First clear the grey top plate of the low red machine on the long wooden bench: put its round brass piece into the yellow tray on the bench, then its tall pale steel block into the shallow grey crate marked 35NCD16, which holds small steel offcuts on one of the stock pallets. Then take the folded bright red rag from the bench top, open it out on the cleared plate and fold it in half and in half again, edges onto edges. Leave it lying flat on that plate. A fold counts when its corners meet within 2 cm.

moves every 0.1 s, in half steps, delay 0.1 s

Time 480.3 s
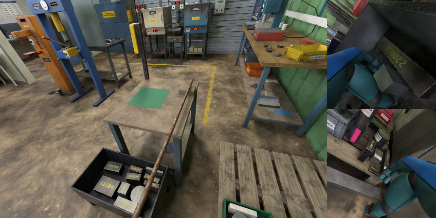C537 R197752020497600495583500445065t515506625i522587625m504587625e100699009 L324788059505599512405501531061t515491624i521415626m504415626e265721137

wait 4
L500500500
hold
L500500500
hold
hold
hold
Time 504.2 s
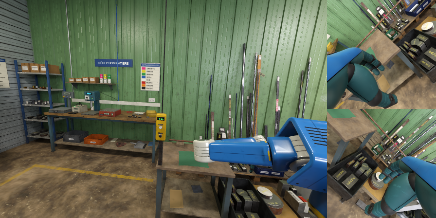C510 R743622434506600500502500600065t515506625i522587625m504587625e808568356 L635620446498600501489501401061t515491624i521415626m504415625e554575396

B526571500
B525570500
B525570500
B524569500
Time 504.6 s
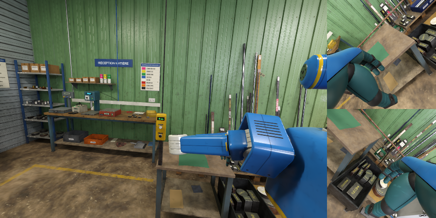C510 R715622449506600500502500600065t515506625i522587625m504587625e780568370 L607620461498600501489501401061t515491624i521415626m504415625e526575411

B524566500
B523563500
B522561500
B520557500
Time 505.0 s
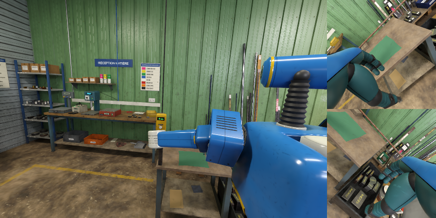C510 R689621462506600500502500600065t515506625i522587625m504587625e754568384 L580620475499600501489501401061t515491624i521415626m504415625e500575425

B519552500
B517547500
B515542500
B513537500
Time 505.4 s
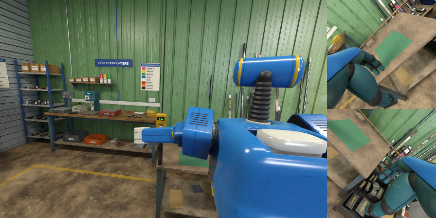C510 R668621473506600500502500600065t515506625i522587625m504587625e733568395 L560620485499600501489501401061t515491624i521415626m504415625e478575435

B511531500
B509525500
B507518500
B505512500
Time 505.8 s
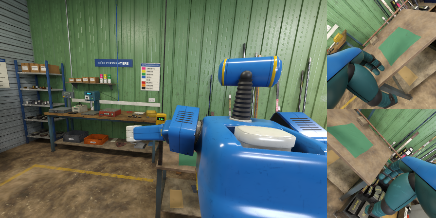C510 R656621479506600500502500600065t515506625i522587625m504587625e720568401 L548620491499600501489501401061t515491624i521415626m504415625e466575442

hold
B500503500
B500506500
B500512500
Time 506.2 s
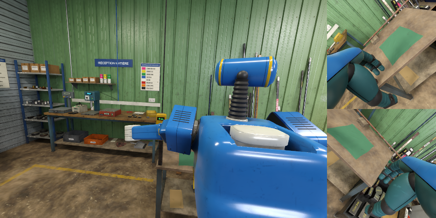C510 R655622480506600500502500600065t515506625i522587625m504587625e717568403 L546620492499600501489501401061t515491624i521415626m504415625e463575444

B500518500
B500523500
B501529500
B501533500
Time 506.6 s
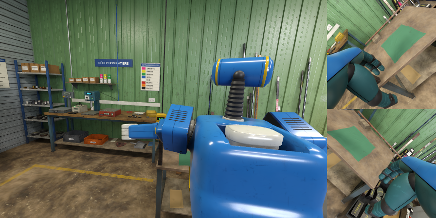C510 R647622481506600500502500600065t515506625i522587625m504587625e710568405 L539620493498600501489501401061t515491624i521415626m504415625e455575445

B501538500
B501542500
B501547500
B501551500
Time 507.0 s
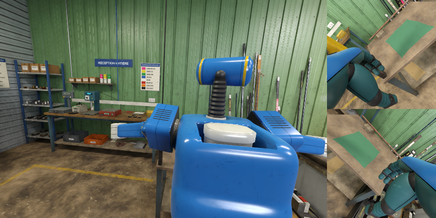C510 R630622484506600500502500600065t515506625i522587625m504587625e694568407 L522620496498600501489501401061t515491624i521415626m504415625e439574447

B501556500
B501559500
B502562500
B502566500
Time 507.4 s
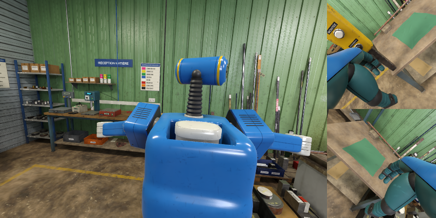C510 R607622487506600500502500600065t515506625i522587625m504587625e672568411 L499620500498600501489501401061t515491624i521415626m504415625e417574450

B502569500
B501571500
B501573500
B501574500
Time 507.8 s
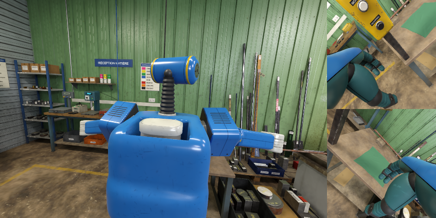C510 R578622492506600500502500600065t515506625i522587625m504587625e643568415 L470620504498600501489501401061t515491624i521415626m504415625e388575455

B502576500
B502576500
B502576500
B502578500
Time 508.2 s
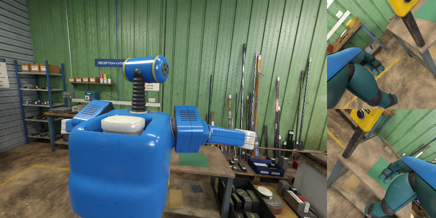C510 R546622497506600500502500600065t515506625i522587625m504587625e612568420 L438620509498600501489501401061t515491624i521415626m504415625e358575460

B502577500
B501576500
B501574500
B502572501
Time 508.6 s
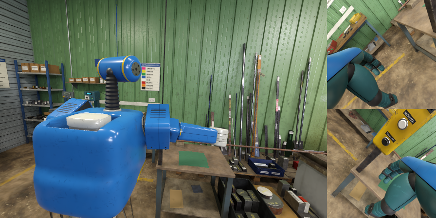C510 R514622502506600500502500600065t515506625i522587625m504587625e580568425 L406620514499600501489501401061t515491624i521415626m504415625e325575465

B502572501
B501570500
B501567500
B502563500
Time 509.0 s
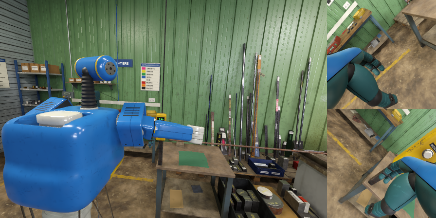C510 R484622507506600500502500600065t515506625i522587625m504587625e550568429 L376620519498600501489501401061t515491624i521415626m504415625e295575469

B502559500
B501556500
B501552500
B501548500
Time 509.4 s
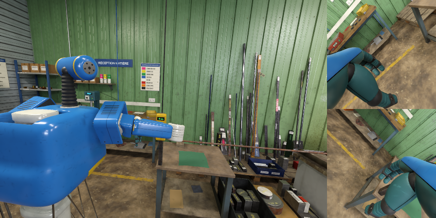C510 R459621511506600500502500600065t515506625i522587625m504587625e524568433 L351620523499600501489501401061t515491624i521415626m504415625e270575473

B501543500
B501539500
B501534500
B500530500
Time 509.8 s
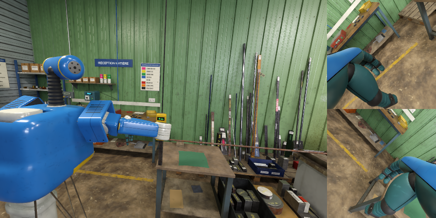C510 R442621513506600500502500600065t515506625i522587625m504587625e506568436 L333620525499600501489501401061t515491624i521415626m504415625e252575476

B500524500
B501518500
B501513500
B500507500
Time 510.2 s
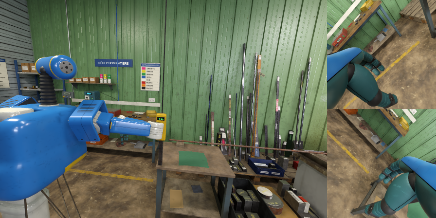C510 R432621515506600500502500600065t515506625i522587625m504587625e496568438 L324620527499600501489501401061t515491624i521415626m504415625e241575478

hold
hold
hold
hold
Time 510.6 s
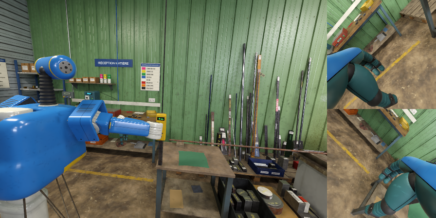C510 R432622515506600500502500600065t515506625i522587625m504587625e494568438 L324620527499600501489501401061t515491624i521415626m504415625e239575479

hold
hold
B501501500
B503507500
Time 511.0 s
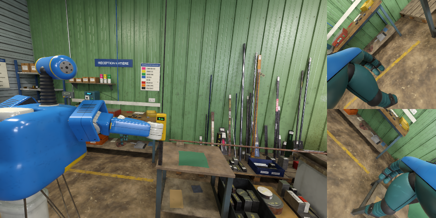C510 R432622515506600500502500600065t515506625i522587625m504587625e494568438 L324620527498600501489501401061t515491624i521415626m504415625e239575478

B507516500
B512526500
B517535501
B521543501
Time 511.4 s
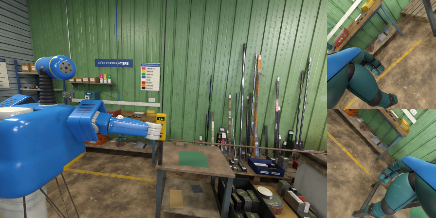C510 R426622519505600500502499600065t515506625i521587625m504587625e488568442 L318620531498600502489502401061t515491624i521415626m504415625e233575482

B524551501
B526555501
B529559501
B530562500
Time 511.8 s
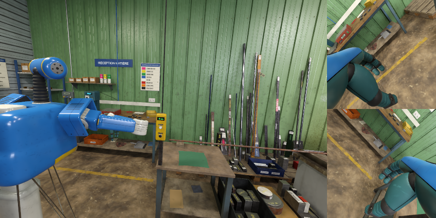C510 R404621533506600500501500600065t515506625i522587625m504587625e469569455 L295620544498600501489501401061t515491624i521415626m504415625e214574493

B530563500
B530562501
B529560501
B527556501
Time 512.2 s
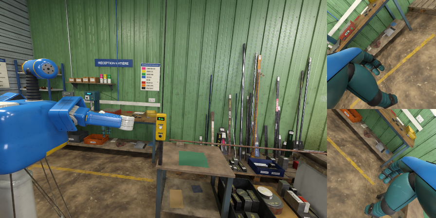C510 R379622549506600500501500600065t515506625i522587625m504587625e444568471 L271620561498600501489501401061t515491624i521415626m504415625e190575509

B524551501
B521544501
B517536501
B513527501
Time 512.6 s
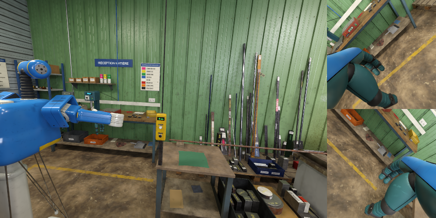C510 R359621562507600500501500600065t515506625i522587625m504587625e424568484 L250621573499600501490501401061t515491624i521415626m504415625e169575522

B509519500
hold
B503503500
B505501500
